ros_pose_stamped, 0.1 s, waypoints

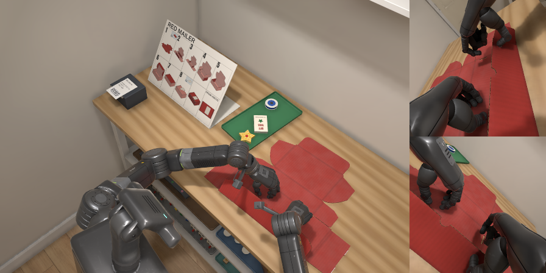R 591 -75 845, 7 3 -100, 95 30 8, 28, tips 17 16 107, 16 76 107, 6 44 74, -10 40 66, -21 39 60. L 600 67 818, 3 -2 -100, -64 77 -4, 19, tips 16 -31 124, 21 -65 125, 4 -65 125, -12 -65 122, -28 -67 110. Base. Camera 15 -392 2045, 36 51 -78, 81 -58 -1
right_pose: {position: {x: 0.5914, y: -0.0748, z: 0.8448}, orientation: {x: 0.589, y: 0.807, z: 0.033, w: 0.022}}
right_gripper: {position: 0.0283}
right_thumb: {thumb_x: 0.0165, thumb_y: 0.0164, thumb_z: 0.1067}
right_index: {index_x: 0.0162, index_y: 0.0759, index_z: 0.1071}
right_middle: {middle_x: 0.0060, middle_y: 0.0437, middle_z: 0.0741}
right_ring: {ring_x: -0.0096, ring_y: 0.0402, ring_z: 0.0657}
right_little: {little_x: -0.0212, little_y: 0.0389, little_z: 0.0596}
left_pose: {position: {x: 0.6005, y: 0.0674, z: 0.8184}, orientation: {x: -0.340, y: 0.940, z: -0.017, w: 0.011}}
left_gripper: {position: 0.0189}
left_thumb: {thumb_x: 0.0164, thumb_y: -0.0308, thumb_z: 0.1243}
left_index: {index_x: 0.0210, index_y: -0.0646, index_z: 0.1250}
left_middle: {middle_x: 0.0041, middle_y: -0.0647, middle_z: 0.1253}
left_ring: {ring_x: -0.0124, ring_y: -0.0652, ring_z: 0.1217}
left_little: {little_x: -0.0275, little_y: -0.0666, little_z: 0.1095}
base: {forward: 0.0000, left: 0.0000, turn_left: 0.000}

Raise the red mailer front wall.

right_pose: {position: {x: 0.5790, y: -0.0790, z: 0.8517}, orientation: {x: 0.587, y: 0.808, z: 0.038, w: 0.025}}
right_gripper: {position: 0.0270}
right_thumb: {thumb_x: 0.0170, thumb_y: 0.0174, thumb_z: 0.1067}
right_index: {index_x: 0.0160, index_y: 0.0760, index_z: 0.1071}
right_middle: {middle_x: 0.0059, middle_y: 0.0437, middle_z: 0.0744}
right_ring: {ring_x: -0.0097, ring_y: 0.0406, ring_z: 0.0648}
right_little: {little_x: -0.0207, little_y: 0.0389, little_z: 0.0593}
left_pose: {position: {x: 0.6004, y: 0.0675, z: 0.8132}, orientation: {x: -0.341, y: 0.940, z: -0.019, w: 0.016}}
left_gripper: {position: 0.0161}
left_thumb: {thumb_x: 0.0155, thumb_y: -0.0341, thumb_z: 0.1235}
left_index: {index_x: 0.0210, index_y: -0.0647, index_z: 0.1250}
left_middle: {middle_x: 0.0041, middle_y: -0.0641, middle_z: 0.1254}
left_ring: {ring_x: -0.0125, ring_y: -0.0651, ring_z: 0.1217}
left_little: {little_x: -0.0275, little_y: -0.0665, little_z: 0.1095}
base: {forward: 0.0000, left: -0.0005, turn_left: 0.000}
